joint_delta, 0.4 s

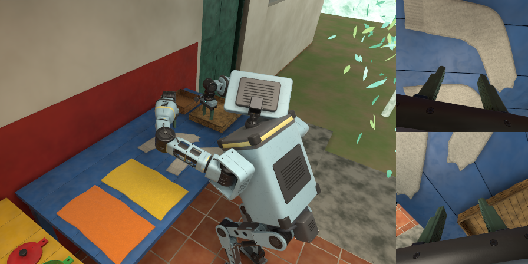R joints 140 24 -85 89 104 -101 -16, 533 -96 159, 0 0 -100, 99 -12 0, 58. L joints 135 23 -85 71 96 -102 51, 614 146 133, -1 0 -100, 2 -100 0, 58. Torso joints 280. Base. Camera -439 1012 1090, 56 -59 -59, -70 -71 5

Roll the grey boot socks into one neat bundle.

R443390492395436535178483 L471514490352450521339483 B500500500
